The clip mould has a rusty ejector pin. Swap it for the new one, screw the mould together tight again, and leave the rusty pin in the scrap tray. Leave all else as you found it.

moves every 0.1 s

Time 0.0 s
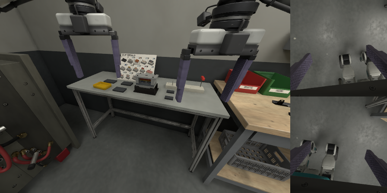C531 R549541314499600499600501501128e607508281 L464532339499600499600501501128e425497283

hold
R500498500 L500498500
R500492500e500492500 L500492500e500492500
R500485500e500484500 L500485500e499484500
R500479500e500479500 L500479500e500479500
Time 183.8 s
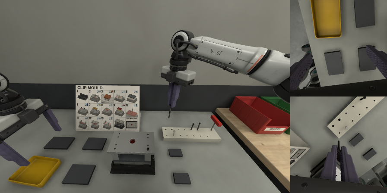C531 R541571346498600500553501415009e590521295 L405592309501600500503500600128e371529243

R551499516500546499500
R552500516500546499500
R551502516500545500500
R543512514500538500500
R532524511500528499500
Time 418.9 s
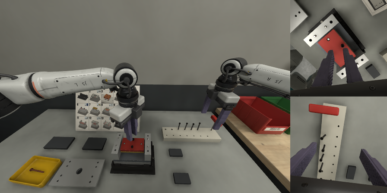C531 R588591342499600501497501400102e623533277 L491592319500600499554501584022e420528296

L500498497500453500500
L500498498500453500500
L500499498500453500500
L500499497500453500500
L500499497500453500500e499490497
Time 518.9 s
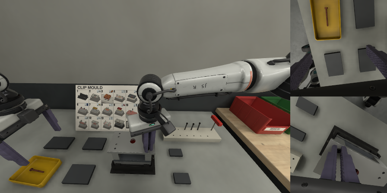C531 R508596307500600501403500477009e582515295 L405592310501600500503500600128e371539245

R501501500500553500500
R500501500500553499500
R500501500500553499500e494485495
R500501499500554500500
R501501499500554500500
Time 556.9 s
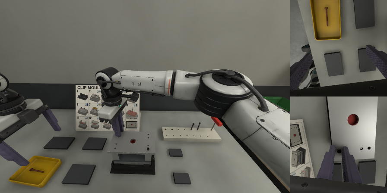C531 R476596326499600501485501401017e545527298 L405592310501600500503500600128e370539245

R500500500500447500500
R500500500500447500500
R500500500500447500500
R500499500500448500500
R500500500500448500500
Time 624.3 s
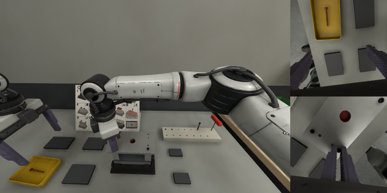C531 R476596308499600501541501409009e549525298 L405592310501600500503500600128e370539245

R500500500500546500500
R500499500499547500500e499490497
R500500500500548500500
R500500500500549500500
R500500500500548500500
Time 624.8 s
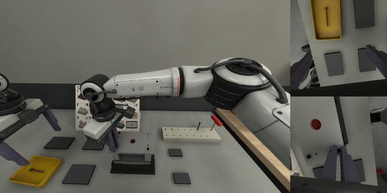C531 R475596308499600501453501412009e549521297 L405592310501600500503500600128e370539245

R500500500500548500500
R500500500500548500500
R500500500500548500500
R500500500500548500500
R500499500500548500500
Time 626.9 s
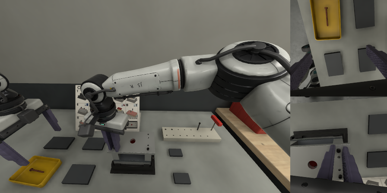C531 R474596309501600501401500514017e547515294 L405592310501600500503500600128e370539245

R500499500500451500500
R500500500500451500500
R500501500500452500500
R500501500501452500500
R500500500500451500500
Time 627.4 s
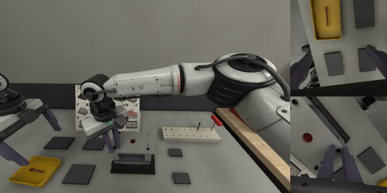C531 R475596308500600501423501436017e549520297 L405592310501600500503500600128e370539245

R500500500500451500500
R501500500500455500500
R500500500500472500500
R500500500
R500500500500499500500
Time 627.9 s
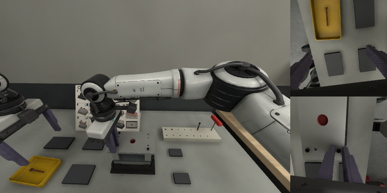C531 R475596308499600501485501401017e549523298 L405592310501600500503500600128e370539245

R500500500500500500483
hold
hold
hold
R500500500500504500500
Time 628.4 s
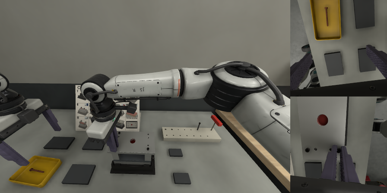C531 R475596308499600501485501401009e549523298 L405592310501600500503500600128e370539245

R500500500500523500500
R500500500500544500500
R500500500500553500500
R500500500500554500500
R500500500500554500500e497488495
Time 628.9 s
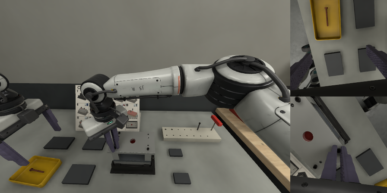C531 R475596308500600501421501439009e549520297 L405592310501600500503500600128e370539245

R500500500500554500500
R500500500500555500500
R500500500500555500500
R500500500500554500500
R500500500500554500500
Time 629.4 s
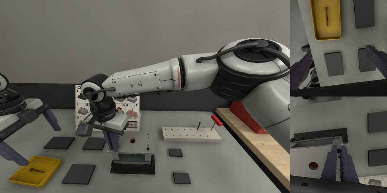C531 R474596309501600501408500538009e547513294 L405592310501600500503500600128e370539245

R500500500500554500500
R501500500500554499500
R501500500500555499500
R501500499500551500514
R501500499500531500509
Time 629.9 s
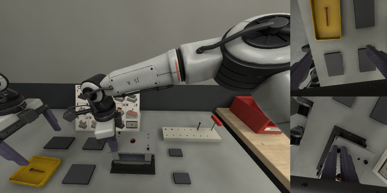C531 R475596310500600500484500599009e545507290 L405592310501600500503500600128e371539245

R501500499500510499500
hold
R499500501500500500500
hold
R500500500
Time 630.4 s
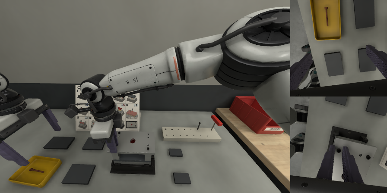C531 R475596309501600499494501600018e544506290 L405592310501600500503500600128e370539245

hold
hold
R501486500
R504475502500498500507
R520479510500490500500
R537491517500482500500
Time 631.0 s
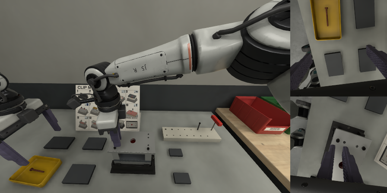C531 R479589311501600500487500599018e549503289 L405592310501600500503500600128e371539245

R547499519500478500500
R548502518500476500500
R547502518500476499500
R548501519500477499500
R549502521500477499500
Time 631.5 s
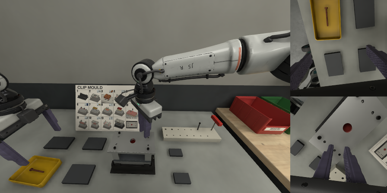C531 R504589321501600500446500584025e573506292 L405592310501600500503500600128e371539245

R550503521500477499500
R549504521500476499500e535509497
R548505521500476500500e532509495
R547506521500477500500
R548506521500477499500
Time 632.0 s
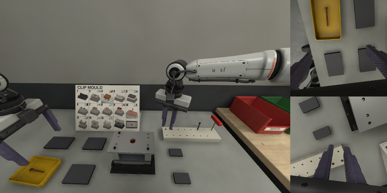C531 R534592334500600501412500548025e593512290 L405592310501600500503500600128e370539245

R549507522500476499500
R550508522500476499500
R550508521500477500500
R549509520500477500500
R548509520501476500500
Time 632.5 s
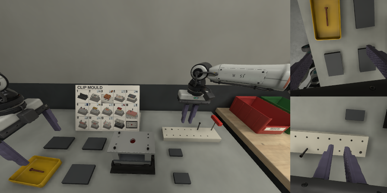C531 R561596345500600500400500505025e607520286 L405592310501600500503500600128e370539245

R548509520501476499500
R547509519501476499500
R544510518500477500500e507508497
R535515515500482499500
R525519511501487499500
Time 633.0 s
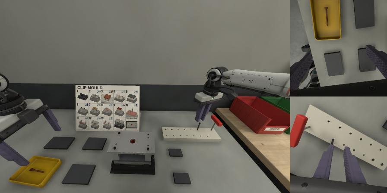C531 R584603354500600501406500466025e612527285 L405592310501600500503500600128e370539245

R513520507501492500500
R505517503
R500510501
hold
hold
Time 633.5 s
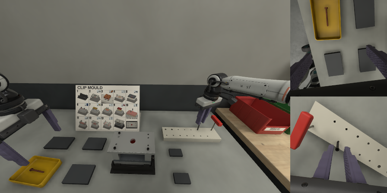C531 R587609355500600501408500462025e612531285 L405592310501600500503500600128e370539245

hold
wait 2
R502505501
R504509501500500500476
R503507501
hold
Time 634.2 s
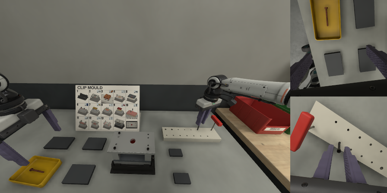C531 R588612355500600501408500462025e612532286 L405592310501600500503500600128e370539245

hold
hold
hold
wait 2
R500498500
R500497501
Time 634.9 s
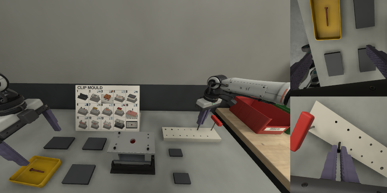C531 R588611355500600501408501462009e612532286 L405592310501600500503500600128e370539245

R500497501
R500496500
R501493500
R501489500
R501486501
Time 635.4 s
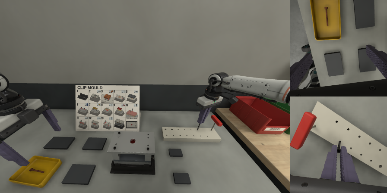C531 R588608356500600502408500462009e612530285 L405592310501600500503500600128e370539245

R500483501
R500484500
R500490499
hold
R500500500
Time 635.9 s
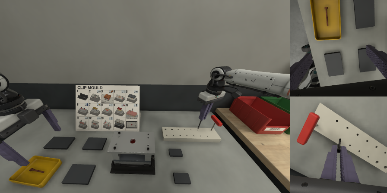C531 R588602356500600502408500462009e612528285 L405592310501600500503500600128e370539245

hold
R498499499500498500500
R489496496500486499500
R479491492500471499500
R471488489500461500500
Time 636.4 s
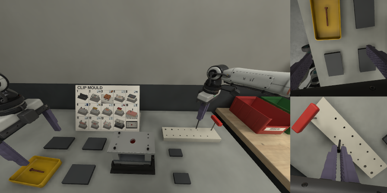C531 R582599353500600502423501436009e612527285 L405592310501600500503500600128e370539245

R468486488499457501500
R468485487499456500500e494492502
R468484487499455500500e493491502
R467483486500455500500e492491503
R466483487500455501500
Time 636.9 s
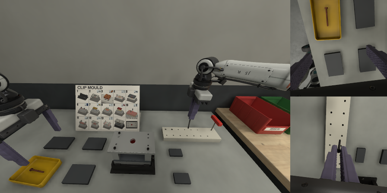C531 R565590346499600502499502400009e609523286 L405592310501600500503500600128e370539245

R466484487499455500500
R466485487499455500500
R467486488500455500500
R468486489500455500500
R467486487499455500500e483493507
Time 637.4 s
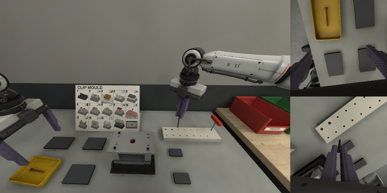C531 R547582340499600500576501435009e602520289 L405592310501600500503500600128e370539245

R466486486499455500500e482493507
R465485487500455500500e481494507
R466486488500455500500e480495507
R467485489500455500500e478495507
R467485488499455500500e476496507
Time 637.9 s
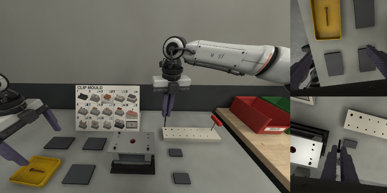C531 R528574333500600499599500516009e591517293 L405592310501600500503500600128e370539245

R466486487500455501500e476497507
R467488487500455501500e476498506
R469492488500456500500e477499505
R473497490500461500500
R483506494500476500500
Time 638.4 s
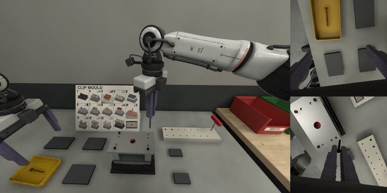C531 R511570328501600499559501581009e578516296 L405592310501600500503500600128e371539245

R493512497
R498510499
hold
R500500500
hold
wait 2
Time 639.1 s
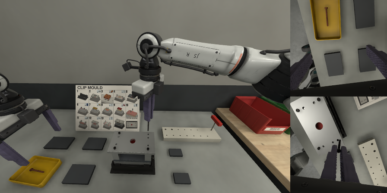C531 R510573327501600499556501583009e577518297 L405592310501600500503500600128e370539245

R500502496
R500504493
R500506496
R500507499
R500506500
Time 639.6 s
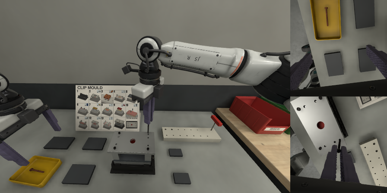C531 R509575325501600499556501583009e578519297 L405592310501600500503500600128e370539245

R500504500
R500503501
R500503501
R500503500
R500503499
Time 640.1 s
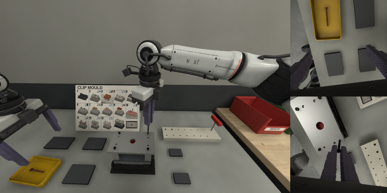C531 R509577325501600499556501583009e579520298 L405592310501600500503500600128e370539245

R501503500
R500503501
R500502500
hold
R500500500
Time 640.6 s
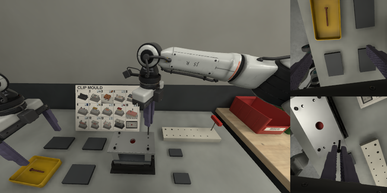C531 R510578325501600499556501583009e579521298 L405592310501600500503500600128e370539245

hold
hold
R499505502
R499511504
R499518503
R500524500
